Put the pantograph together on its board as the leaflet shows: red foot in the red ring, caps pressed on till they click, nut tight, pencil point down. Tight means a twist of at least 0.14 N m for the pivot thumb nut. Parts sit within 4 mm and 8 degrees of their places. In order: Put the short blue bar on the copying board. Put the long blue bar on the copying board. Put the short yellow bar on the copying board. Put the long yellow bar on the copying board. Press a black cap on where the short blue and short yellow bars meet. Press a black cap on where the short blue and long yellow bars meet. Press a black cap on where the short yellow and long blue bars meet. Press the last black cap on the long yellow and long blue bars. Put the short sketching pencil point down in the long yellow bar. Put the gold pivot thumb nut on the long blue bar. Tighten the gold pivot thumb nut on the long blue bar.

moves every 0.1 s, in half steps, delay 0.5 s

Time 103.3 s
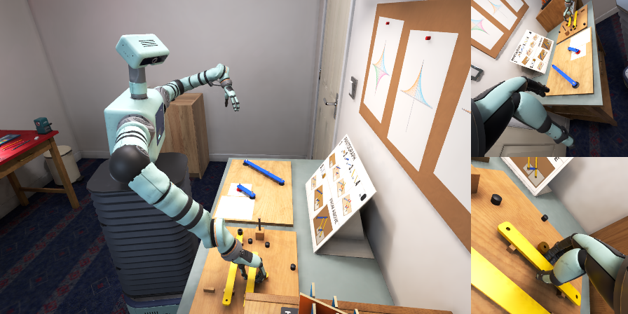C528 R500676388500600500599500484020t512523605i518555606m504556605e431576387 L485616616500600501443500582080t513510603i518411604m503410605e406593652

R497476500
R497474500
R499474501
R499472501
R499468501
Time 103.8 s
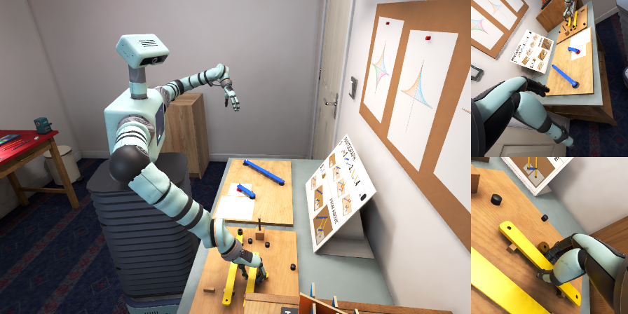C528 R500676388500600500599500484018t513525605i518556605m504555606e431576387 L485616616500600501443499582080t513510603i518411604m503410605e406594652

R499464501
R497464500
R496478501
hold
hold
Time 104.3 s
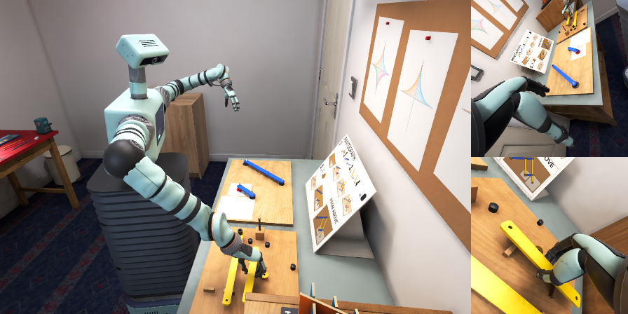C528 R500670388500600500599500484018t513525605i517555605m504555605e428572387 L485616616500600501443499582080t513510603i518411604m503410605e406593652

R500498500t499510498
R500492503500498500500
R500470517500488500500
R503448531500480500500
R502446538500476500500
